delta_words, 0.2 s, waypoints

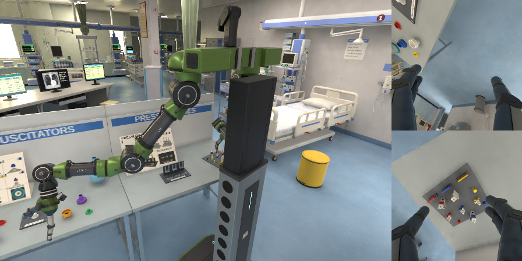R 246 801 1532, -1 99 10, -98 1 -22, 106, tips 0 -62 146, 12 61 147, -12 61 147. L -646 730 660, -45 88 -16, 82 34 -46, 126, tips 0 75 145, 12 -73 147, -12 -73 147. Base. Camera 1717, 1 39 92, 100 -2 0

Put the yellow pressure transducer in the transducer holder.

R right 3 down 4 away 12 tipaway 11 cw 25 tipleft 6 close 10t500506499i500493499m500493499 Li500500500m500500500 B500500500
